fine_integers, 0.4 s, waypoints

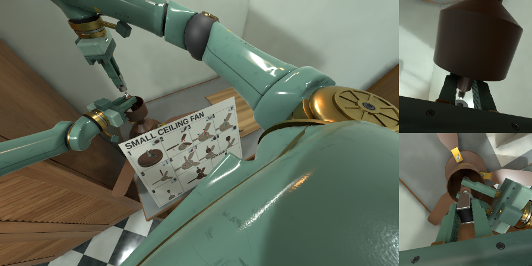R 569 -149 1147, 0 0 -100, -81 58 0, 21. L 568 -152 1062, 34 -93 -14, 94 35 0, 22. Base. Head -46 54. Camera 105 -52 1394, 41 -42 -81, -72 -70 0
56854,-14934,114695,14403,-27918,41,2076,56827,-15246,106161,10283,14725,-8890,2176,0,0,0,-8002,9503

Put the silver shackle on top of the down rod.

56946,-15101,114006,14401,-27911,27,0,56803,-15258,105522,10325,14832,-8879,0,13,19,-1,-7993,9500
